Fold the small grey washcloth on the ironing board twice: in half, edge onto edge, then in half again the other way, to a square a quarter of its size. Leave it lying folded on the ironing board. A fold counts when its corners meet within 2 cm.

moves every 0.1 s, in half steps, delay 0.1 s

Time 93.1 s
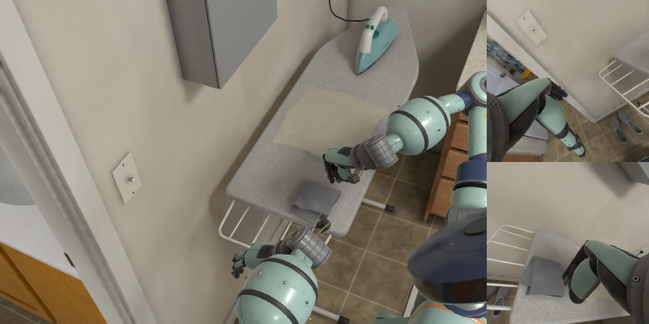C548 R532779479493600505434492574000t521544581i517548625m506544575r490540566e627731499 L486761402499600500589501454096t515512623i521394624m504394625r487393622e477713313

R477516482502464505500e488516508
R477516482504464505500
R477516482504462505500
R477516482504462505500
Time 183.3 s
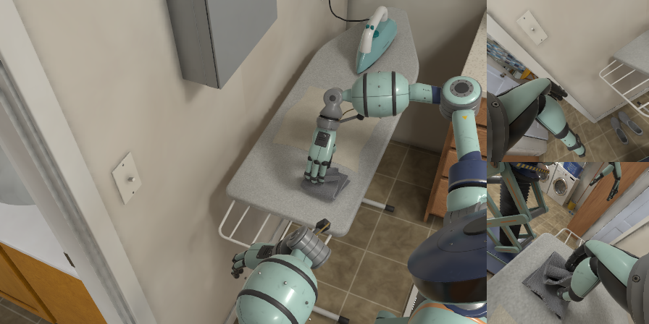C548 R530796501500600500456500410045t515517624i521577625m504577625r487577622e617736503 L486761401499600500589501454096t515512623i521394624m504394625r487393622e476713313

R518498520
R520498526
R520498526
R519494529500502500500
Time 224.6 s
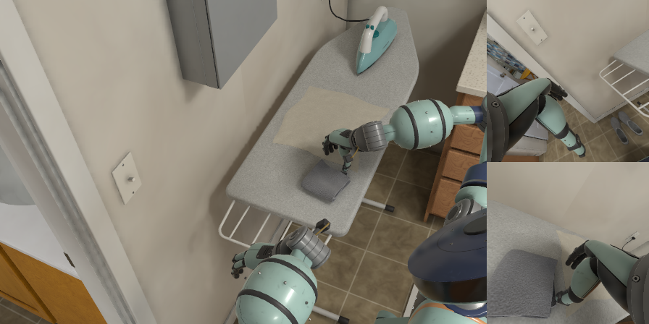C548 R540797513496600508447491584060t515509625i521584626m504584625r487584621e641746497 L486761401499600500589501454096t515512623i521394624m504394625r487393622e476713313

R509510496
R513508494
R513506494
R512504497
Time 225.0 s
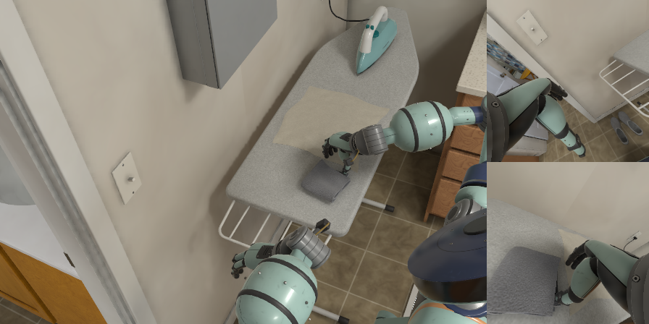C548 R540799512495600508446491584060t515509625i521584626m504584625r487584621e641745497 L486761401499600500589501454096t515512623i521394624m504394625r487393622e476713313

R510502498
hold
hold
hold
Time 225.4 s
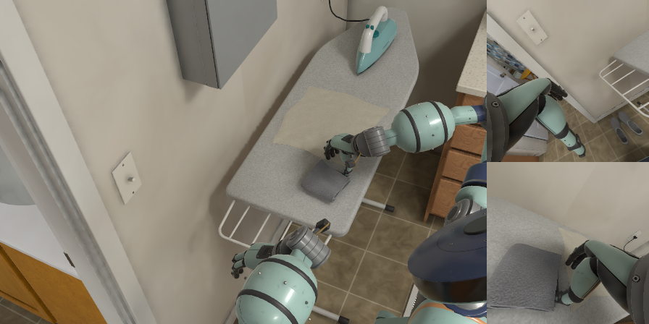C548 R541800512495600508446491584060t515509625i521584626m504584625r487584621e642743497 L486761401499600500589501454096t515512623i521394624m504394625r487393622e476713313

hold
hold
R504498500
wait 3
R504500500
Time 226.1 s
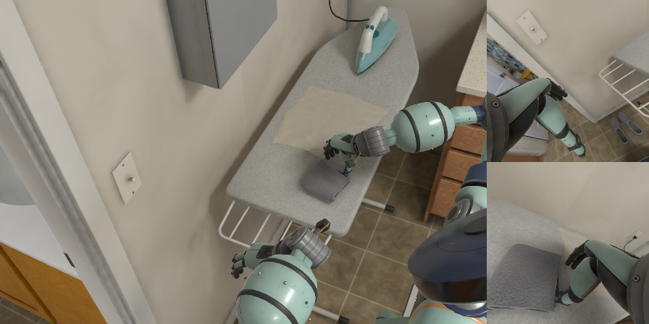C548 R541800512495600507446491584060t515509625i521584626m504584625r487584621e642744497 L486761401499600500589501454096t515512623i521394624m504394625r487393622e476713313

hold
R506502499
R506504499
hold
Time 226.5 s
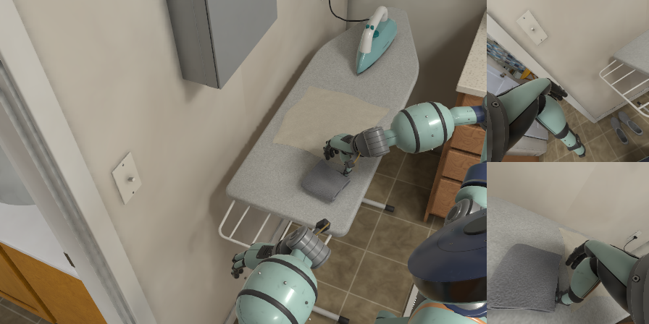C548 R541801512495600508446491584060t515509625i521584626m504584625r487584621e642744497 L486761401499600500589501454096t515512623i521394624m504394625r487393622e476713313

R504502500
R504502500
R506502499
R507502501
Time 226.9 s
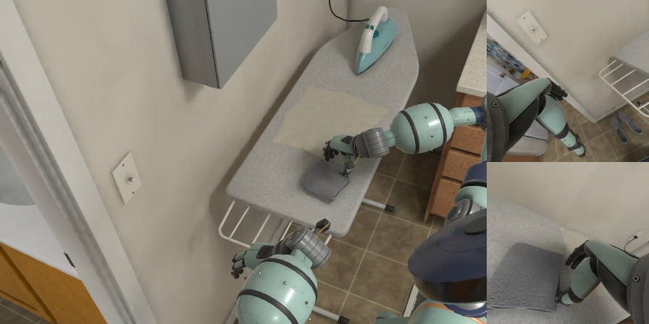C548 R540801512495600507446491584060t515509625i521584626m504584625r487584621e641745497 L486761401499600500589501454096t515512623i521394624m504394625r487393622e476713313

hold
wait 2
R506496499
R504492500
R505486502t501500499
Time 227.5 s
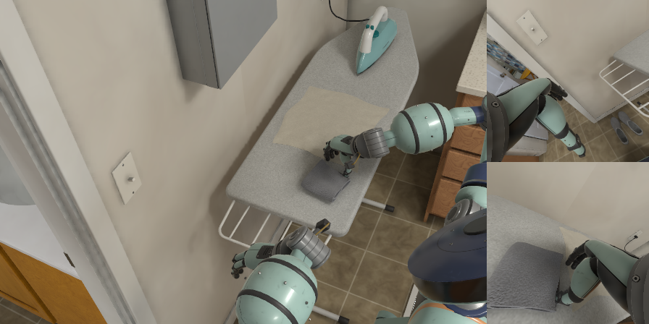C548 R541802512495600507446491584060t515509625i521584626m504584625r487584621e642744497 L486761401499600500589501454096t515512623i521394624m504394625r487393622e476713313

R507484501
R509478500
R509470500
R512456501t499500501
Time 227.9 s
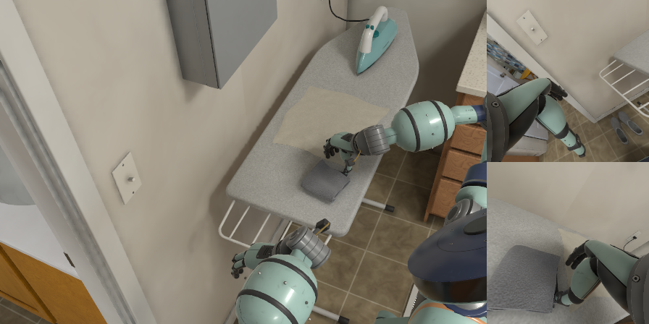C548 R541799512495600507446491584060t516509624i521584626m504584625r487584621e642743497 L486761401499600500589501454096t515512623i521394624m504394625r487393622e476713313

R515446500
R523440498500500500500
R536436497
R552434494497500497500
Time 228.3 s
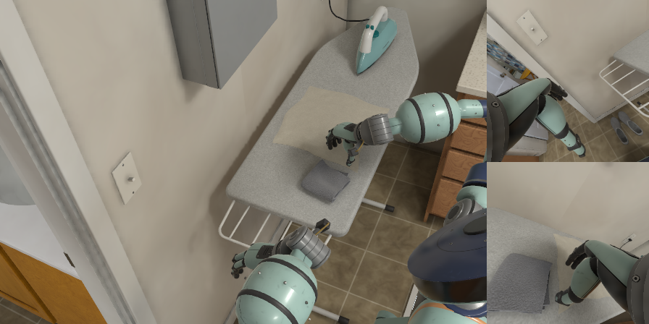C548 R543788512495600507446491584060t515509625i521584626m504584625r487584621e645738494 L486762402499600500589501454096t515512623i521394624m504394625r487393622e476713313

R563434489492500497500
R568438490491500495500
R564444491493500494500
R550456493494500496500
